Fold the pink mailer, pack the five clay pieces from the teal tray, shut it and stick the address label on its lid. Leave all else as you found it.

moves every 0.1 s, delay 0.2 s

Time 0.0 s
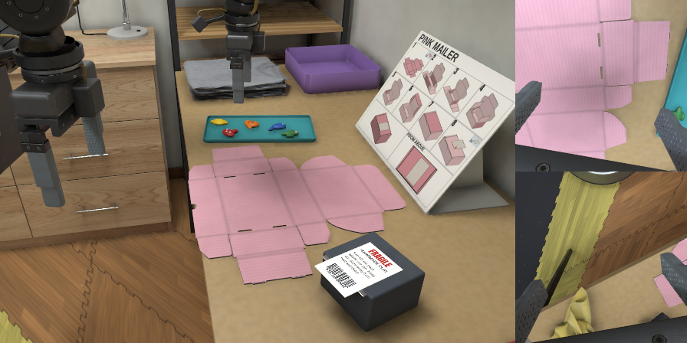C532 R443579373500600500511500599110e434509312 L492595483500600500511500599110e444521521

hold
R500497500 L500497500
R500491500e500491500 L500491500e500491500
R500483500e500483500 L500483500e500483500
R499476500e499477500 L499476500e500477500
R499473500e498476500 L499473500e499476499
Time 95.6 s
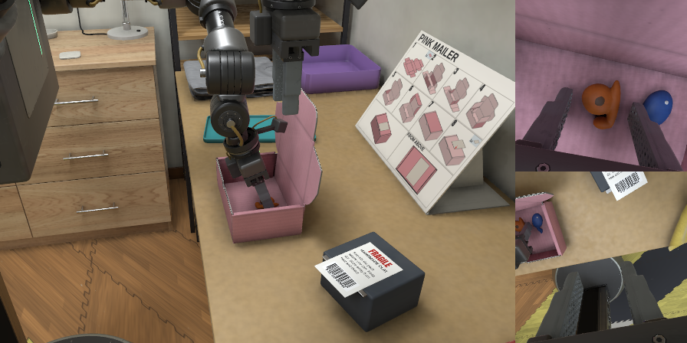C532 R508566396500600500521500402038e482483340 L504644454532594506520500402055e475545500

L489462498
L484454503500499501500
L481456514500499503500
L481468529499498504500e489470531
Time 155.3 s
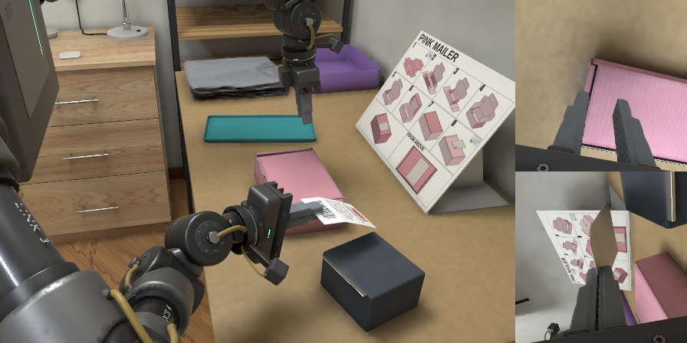C532 R523613405582517555485599492000e472588302 L525610481513599503520500402025e469514510

R488502553502508494500e466568573
R488503553502508494500e455563573
R487502552503508494500e449552573
R487502551502507494500e448540572
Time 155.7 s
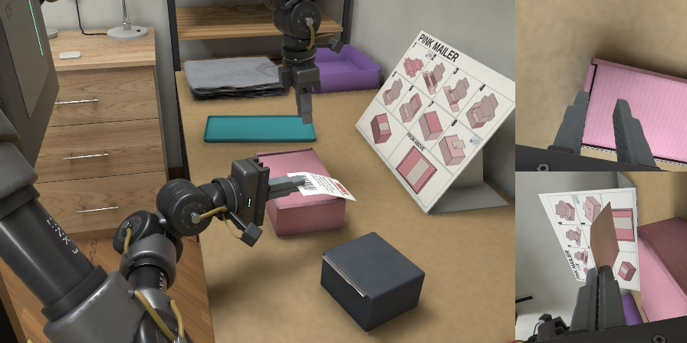C532 R518614426588510547491600496000e467614330 L525610481513599503520500402025e469514510

R489506546502506495500e459524562
R491513537501505496500e474512547
R494513524501504497500e486505530
R497507511
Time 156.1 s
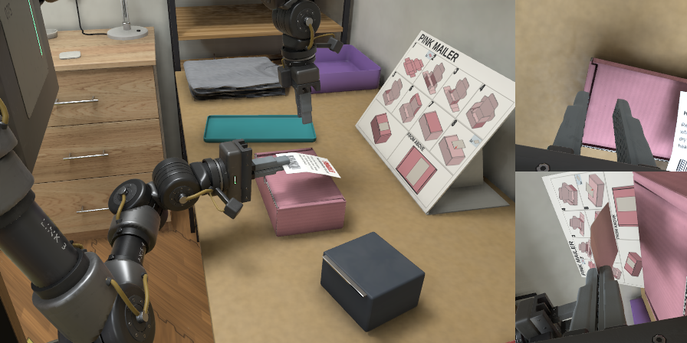C532 R513616446592502539498600499000e448630358 L525610481513599503520500402025e469514510

hold
hold
R500500500
R500502500 L501500497
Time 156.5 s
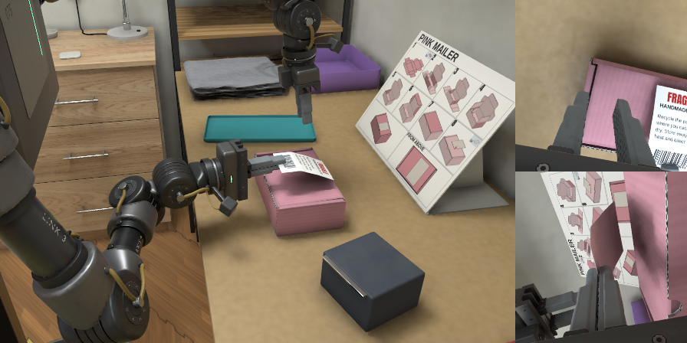C532 R512619451593500536500600500000e444632367 L525610481513599503520500402025e469514510

R499509500 L504504480
R498516499 L507508461
R498518498 L509510450
R498515498 L509511450
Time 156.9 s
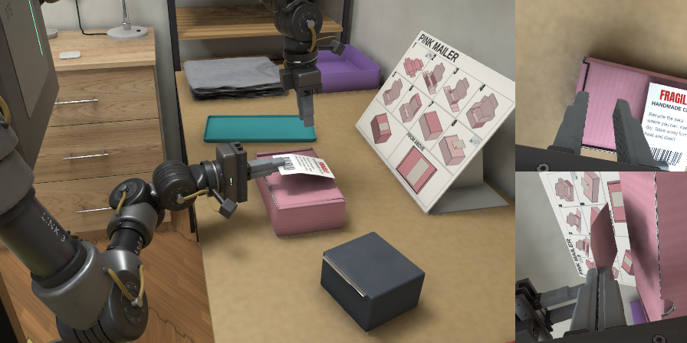C532 R512621451593500536500600500000e444632366 L526611476513599502520500402025e469515507

R498509500 L507517457
L506525466500500499500e508529469
L504532481
L502536492
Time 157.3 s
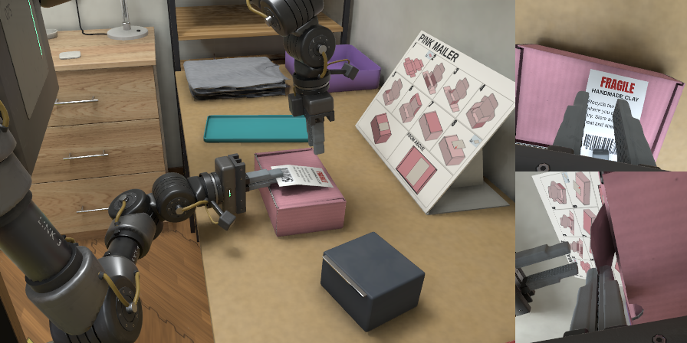C532 R511626450593500536500600500000e442633365 L529617457513599503520500402025e474522490

L501531499e503528500
R499500500 L499522500e502523502
L499511501
hold
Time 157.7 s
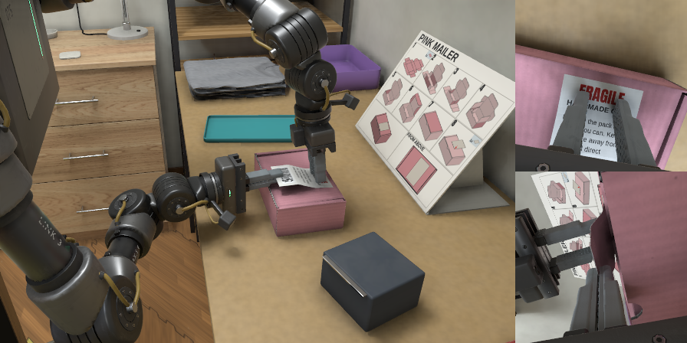C532 R511627450593500536500600500000e442633365 L530631453513599503520500402025e476534485

hold
R500500500500500500514
R500500500500500500510
hold
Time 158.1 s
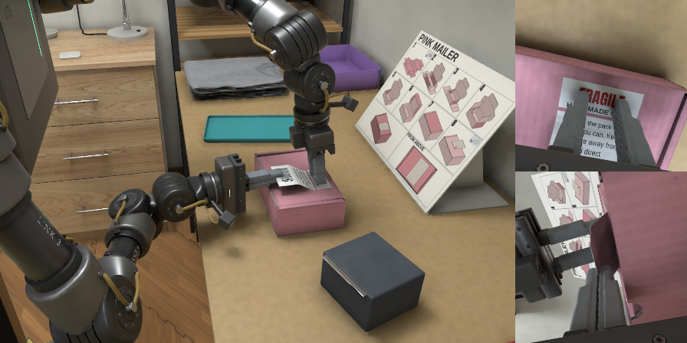C532 R511627450593501536499600500000e442633365 L530631453514599503520500402025e476536485

R500501500500500500500
hold
hold
hold
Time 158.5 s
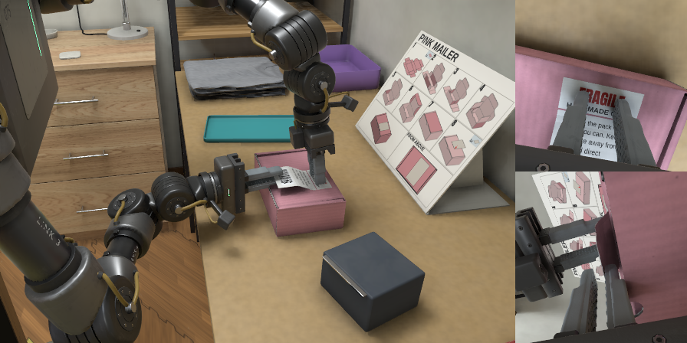C532 R511626450593500536500600500010e442633365 L530631453514599503520500402025e476536485

hold
hold
hold
R502501501
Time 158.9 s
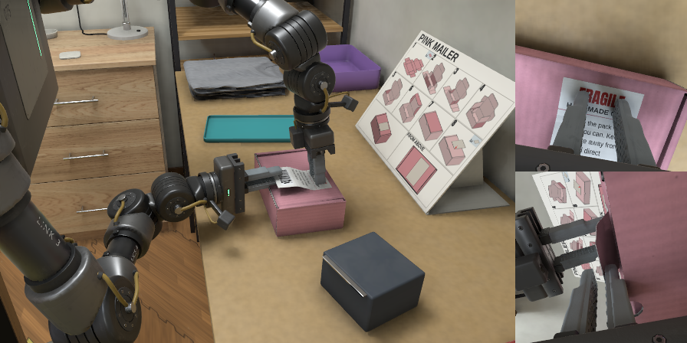C532 R511626450593500536500600500010e442633365 L530631453514599503520500402025e476536486

hold
hold
R502501501
hold
hold
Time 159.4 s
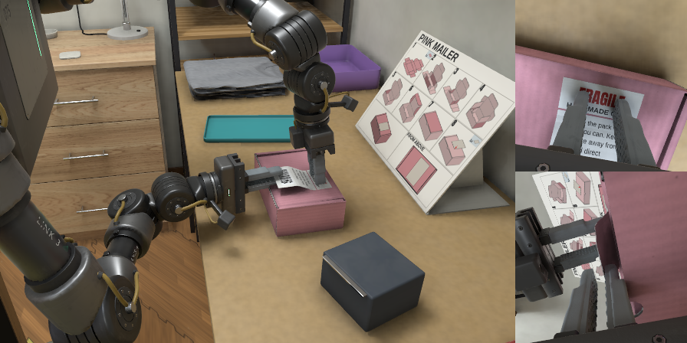C532 R511626450593500536500600500010e442633365 L530631453514599503520500402025e476536486

R495501498
R488501495e486503495
R484501494e478506494
R483499493
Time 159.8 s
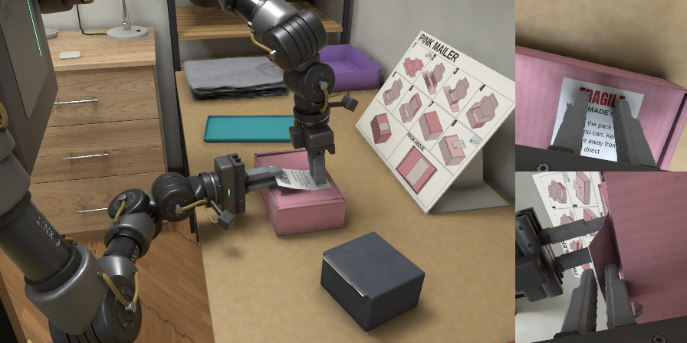C532 R510626450593500536500600500010e441633365 L530631453514599503520500402025e476536486

R478490490e475507493
R475479484e470507490
R479473473
R488472462e481502473
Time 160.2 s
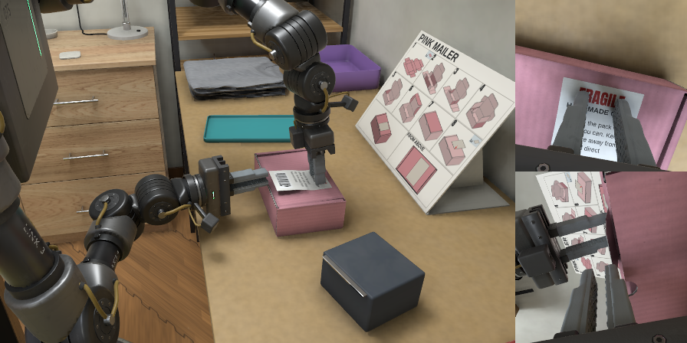C532 R502625447593500536500600500010e433635363 L530631453514599503520500402025e476536485

R499472453e485500465 L500502501
R505474449e494497460 L498497500
R507474448e504493456 L491492499
R506476452e507491459 L483489497
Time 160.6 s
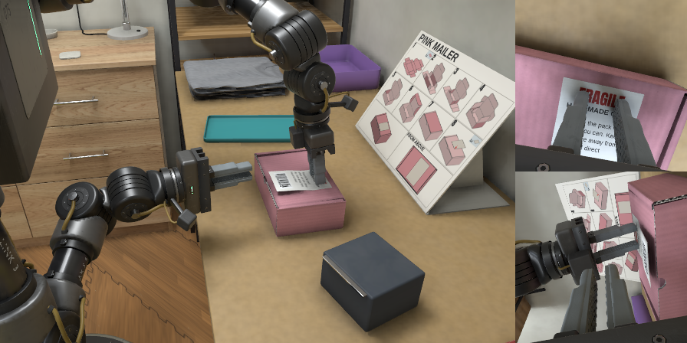C532 R496614433593501536499600500010e423637353 L530631453514599503520500402025e476536485

R503484469e505493473 L478494496
R501494489 L478502496
R501499499 L486511498
L495517500
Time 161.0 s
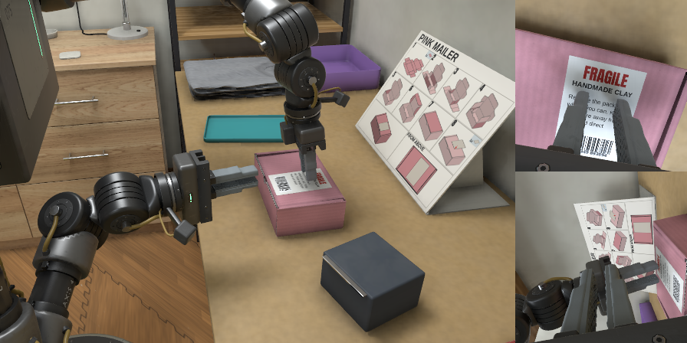C532 R498604414593501537499600500010e425634337 L524628452514599503520500402025e476532490

L500512500
hold
L500501499
L498495499
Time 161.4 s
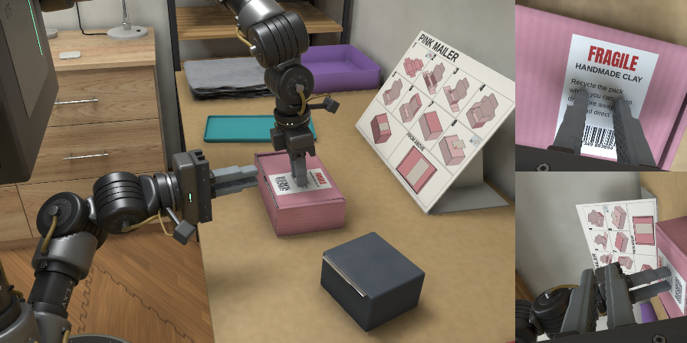C532 R498604414593500536500600500010e425634336 L521631452514599503520500402025e476534491

L492491498
L484489497
L478494496
L478502496
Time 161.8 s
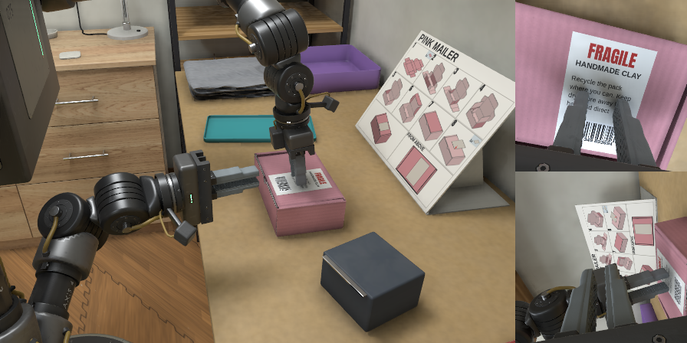C532 R499604414593500536500600500010e425634336 L520629451514599503520500402025e475533492

L487512497
L496517499
L499513500
hold
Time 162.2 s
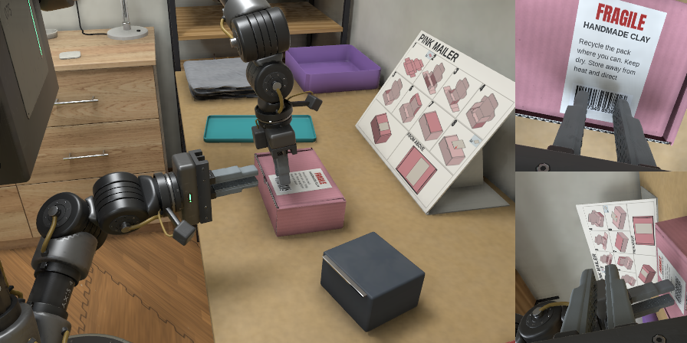C532 R498604414593500536500600500010e425634336 L512630450514599503520500402025e475532494

hold
hold
R501500501500500500540 L499500500500500501540
R501500500500500500540 L499491501500500501540
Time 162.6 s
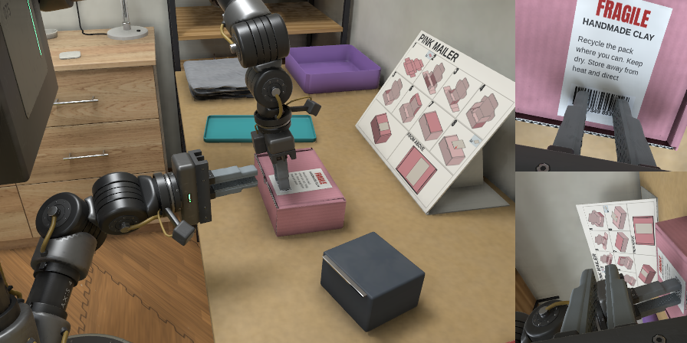C532 R498604414593500536500600500010e425634336 L512631450514599503520500402025e475533494

R500500500500500500540 L500475502500500500540
R499499500500500500540 L498461507
R499499500500500500534 L492460521
L487467537e487470539
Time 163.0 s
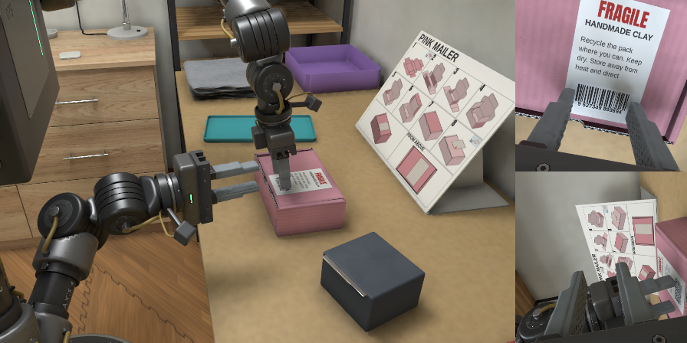C532 R499604414593500536500600500036e425634336 L512627450513599503520500402058e475530495

L484474549e483474548
L483477553e480478550
L482478554e476481552
L482478554e473482550
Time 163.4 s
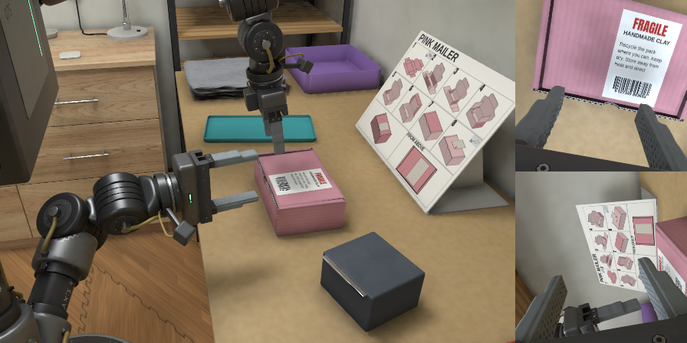C532 R499604414593500536500600500070e425634336 L507613463514599503520500402069e470518509

L482478553
L483480550
L488488532
hold
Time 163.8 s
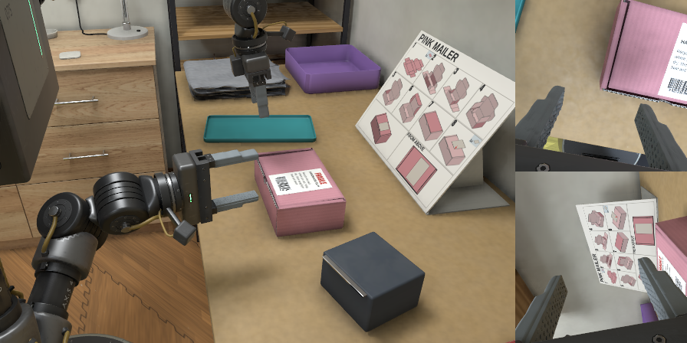C532 R499604414593500536500600500070e425634336 L500604485514599503520500402069e459511530

hold
L501500498
hold
R499500501
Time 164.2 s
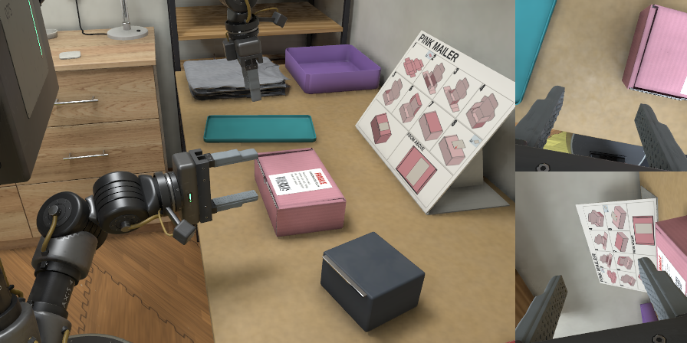C532 R499604414593500536500600500070e425634337 L497600494514599503520500402069e454509537

R499500501 L500500501
R498500501 L500500501
hold
hold
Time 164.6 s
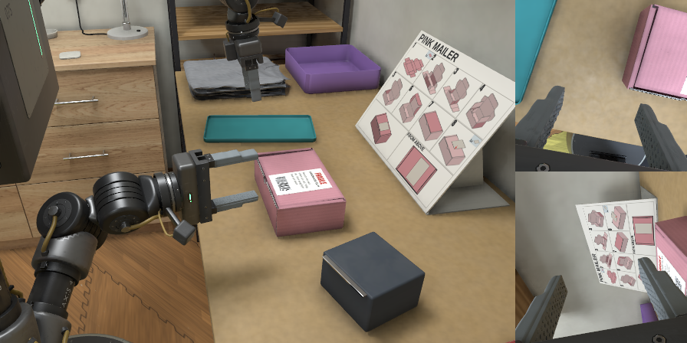C532 R498604414593500536500600500070e425634337 L497600494514599503520500402069e454509537

hold
hold
hold
hold
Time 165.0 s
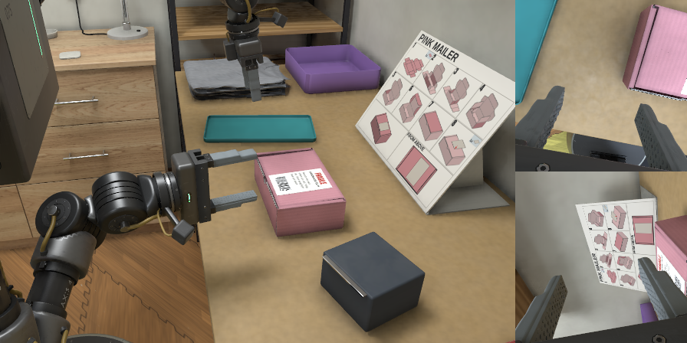C532 R498604414593500536500600500070e425634337 L497600494514599503520500402069e454509537

hold
hold
hold
hold
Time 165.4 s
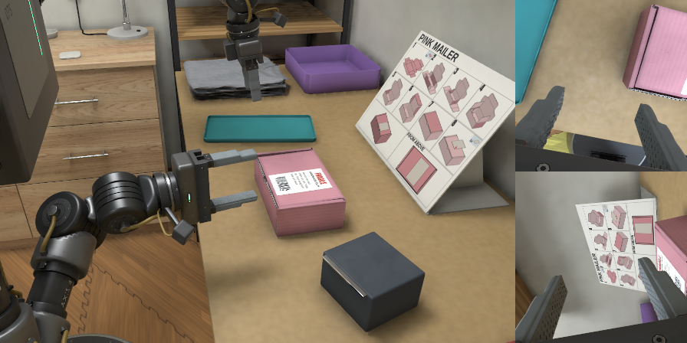C532 R498604414593500536500600500070e425634337 L497600494514599503520500402069e454509537

hold
hold
hold
hold
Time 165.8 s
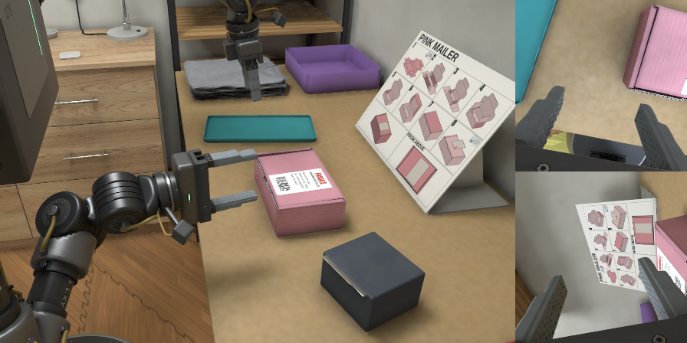C532 R498604414593500536500600500070e425634337 L497600494514599503520500402069e454509537

done
